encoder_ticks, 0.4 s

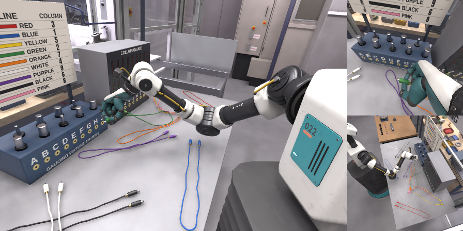R joints 29 38 106 39 -90 55, 551 -372 122, 15 46 -88, 82 -55 -15, 2, tips 18 34 106, 19 57 108, 7 45 62, -10 43 56, -22 42 51. Torso joints 315. Base. Camera 373 268 515, -8 -87 -48, -100 5 8
2374,2482,3254,2494,1027,2678,2,18,34,106,19,57,108,7,45,62,-10,43,56,-22,42,51,315,0,0,2048

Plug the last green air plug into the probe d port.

2371,2488,3251,2501,1034,2679,0,18,40,104,20,51,105,7,45,62,-11,43,55,-22,42,51,315,0,31,2124
